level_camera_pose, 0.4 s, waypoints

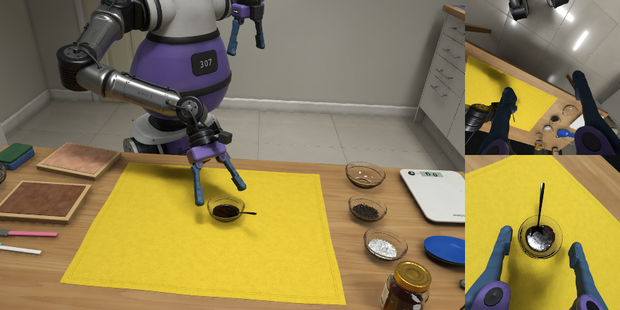R -15 546 706, 35 75 -57, -85 0 -53, 100. L 47 305 1084, 0 100 0, 76 0 65, 100. Camera 1356, 1 53 85, 100 -2 0
R496636426535575443415500447100 L512576521500600500576500565100

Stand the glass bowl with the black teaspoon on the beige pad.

R499644422536574443415500447100
